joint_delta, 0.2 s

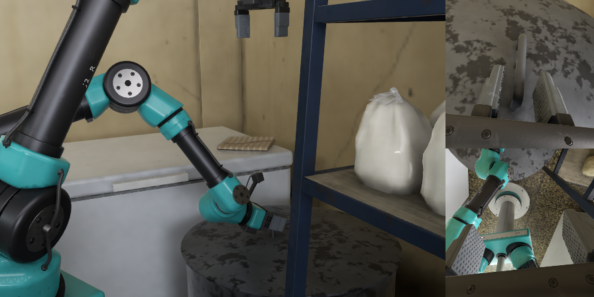R joints -17 22 75 -19 90 18, 600 -258 1273, 0 0 -100, 0 -100 0, 94. L joints -30 77 81 22 -38 150, 742 -193 764, 83 -38 -41, -42 -91 0, 38. Camera -303 -937 1261, 73 65 -22, 66 -75 -3

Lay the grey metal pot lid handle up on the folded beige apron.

L504518473498509497500
